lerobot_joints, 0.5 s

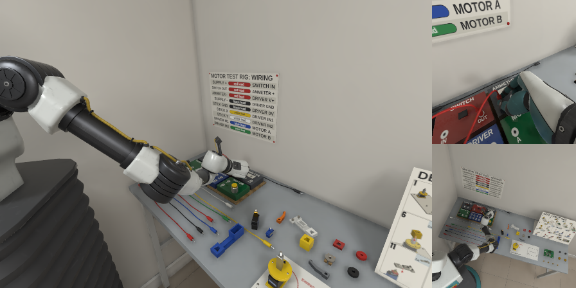R joints -12 44 66 -15 -34 142, 368 -678 60, 65 -11 -75, -15 -99 1, 0, tips 15 37 124, 16 56 126, 7 44 64, -10 43 57, -22 42 51. Torso joints 452. Base. Camera -459 -511 580, 91 -7 -41, -11 -99 -7
{"j1.pos": -11.6, "j2.pos": 44.2, "j3.pos": 66.4, "j4.pos": -14.7, "j5.pos": -34.3, "j6.pos": 141.9, "grip.pos": 0, "thumb_x.pos": 15.4, "thumb_y.pos": 37.4, "thumb_z.pos": 124.0, "index_x.pos": 16.5, "index_y.pos": 55.5, "index_z.pos": 125.9, "middle_x.pos": 6.7, "middle_y.pos": 44.4, "middle_z.pos": 64.1, "ring_x.pos": -10.5, "ring_y.pos": 42.5, "ring_z.pos": 56.9, "little_x.pos": -21.9, "little_y.pos": 41.6, "little_z.pos": 51.4, "t1.pos": 452.1, "forward.pos": 0.0, "left.pos": 0.0, "turn_left.pos": 0.0}

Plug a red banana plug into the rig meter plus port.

{"j1.pos": -8.7, "j2.pos": 41.8, "j3.pos": 61.2, "j4.pos": -17.5, "j5.pos": -31.3, "j6.pos": 141.9, "grip.pos": 0, "thumb_x.pos": 18.5, "thumb_y.pos": 67.0, "thumb_z.pos": 109.5, "index_x.pos": 22.4, "index_y.pos": 25.0, "index_z.pos": 110.0, "middle_x.pos": 6.7, "middle_y.pos": 44.5, "middle_z.pos": 63.2, "ring_x.pos": -10.6, "ring_y.pos": 43.1, "ring_z.pos": 56.4, "little_x.pos": -21.5, "little_y.pos": 41.6, "little_z.pos": 51.2, "t1.pos": 451.8, "forward.pos": 0.3, "left.pos": -0.1, "turn_left.pos": 0.0}
